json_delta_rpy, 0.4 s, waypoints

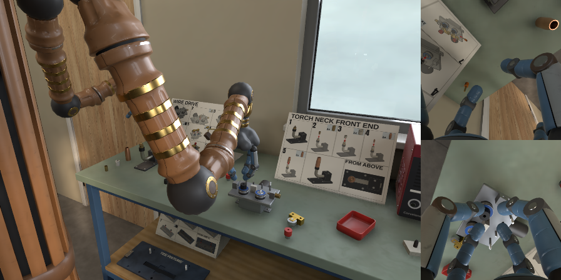R 549 -127 134, 2 1 -100, 99 13 2, 36, tips 0 -28 179, 28 0 179, 0 28 179, -28 0 179. L 539 547 166, 0 0 -100, -90 -44 0, 51, tips 0 35 179, 145 0 158, 0 -35 179, -145 0 158. Base. Camera -91 -793 606, 57 74 -35, 79 -61 -1

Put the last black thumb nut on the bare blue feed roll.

{"right": {"position": {"x": -50.7, "y": 128.8, "z": -9.8}, "rotation": {"roll": 0.2, "pitch": -0.5, "yaw": 0.1}, "grip": 0.19, "thumb": {"thumb_x": 0.0, "thumb_y": -0.4, "thumb_z": 0.0}, "index": {"index_x": 0.7, "index_y": 0.2, "index_z": 0.3}, "middle": {"middle_x": -0.1, "middle_y": 0.6, "middle_z": 0.1}, "ring": {"ring_x": -0.6, "ring_y": 0.1, "ring_z": 0.2}}, "left": {"position": {"x": -0.5, "y": 1.0, "z": -0.2}, "thumb": {"thumb_x": 0.0, "thumb_y": 0.1, "thumb_z": 0.0}, "index": {"index_x": 1.0, "index_y": 0.0, "index_z": -0.3}, "middle": {"middle_x": 0.3, "middle_y": -0.3, "middle_z": -0.2}, "ring": {"ring_x": -0.9, "ring_y": 0.0, "ring_z": -0.5}}, "base": {"forward": 0.2, "left": -0.1, "turn_left": 0.0}}
